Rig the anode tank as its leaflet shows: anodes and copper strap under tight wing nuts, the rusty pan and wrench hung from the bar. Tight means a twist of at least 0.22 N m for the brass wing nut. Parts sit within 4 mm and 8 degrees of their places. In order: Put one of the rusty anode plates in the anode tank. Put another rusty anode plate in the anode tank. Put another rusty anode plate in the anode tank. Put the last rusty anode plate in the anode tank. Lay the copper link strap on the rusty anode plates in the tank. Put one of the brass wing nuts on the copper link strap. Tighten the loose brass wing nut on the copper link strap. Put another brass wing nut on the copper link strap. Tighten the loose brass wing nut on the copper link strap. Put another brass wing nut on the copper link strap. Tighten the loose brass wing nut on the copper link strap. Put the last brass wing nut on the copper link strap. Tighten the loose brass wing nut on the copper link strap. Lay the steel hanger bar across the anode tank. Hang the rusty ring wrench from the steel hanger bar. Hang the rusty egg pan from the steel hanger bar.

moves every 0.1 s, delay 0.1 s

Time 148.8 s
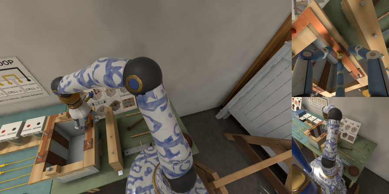C548 R424635328505600504569499428044t500470647i526515646m474515647e497546308

hold
Rt500503500i498499501m503498500
R500500500500502500500t500509500i494497501m508495500
R500500500500504500500t500512500i490495500m511494500
R500499500500512500500t500512500i489494500m511494500
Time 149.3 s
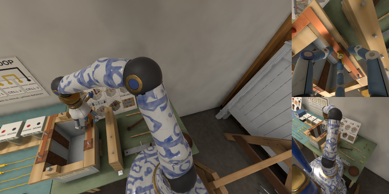C548 R423635328505600504568499427035t500476647i523513647m478513647e497546308

R501499500500523500500t500502499i497498499m503498499
R501499500500538500500t500503498i495497497m505497497
R500500500500551500500t500509496i489493494m511493494
R501500500500557500500t500512496i487493494m513492494
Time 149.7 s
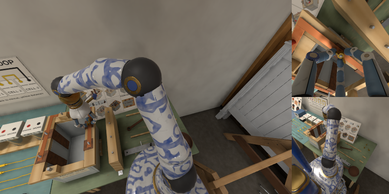C548 R423635328506600501532499405019t500482646i515509645m486508645e496545305

R501499500500559500500e494496486
R501499500500559500500m510495495
R501499500500559500500
R501499500500559500500
